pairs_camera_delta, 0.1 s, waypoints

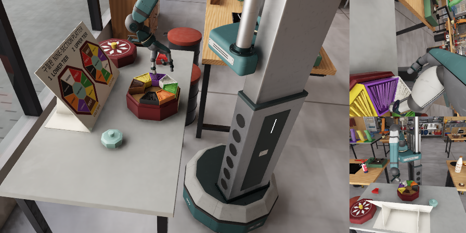R -51 -206 1229, 10 95 30, 85 -23 47, 49, tips 15 3 124, 15 91 125, 6 44 74. Base. Camera 793, 3 -75 -67

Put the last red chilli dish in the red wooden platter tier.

position x=-22 y=-71 z=+72 rotation rx=+2.1 ry=+10.8 rz=+13.0 grip=+3 thumb thumb_x=+0 thumb_y=-2 thumb_z=+0 index index_x=+0 index_y=+2 index_z=+0 middle middle_x=+0 middle_y=+0 middle_z=-1 | base forward=+0 left=+0 turn_left=+0.0
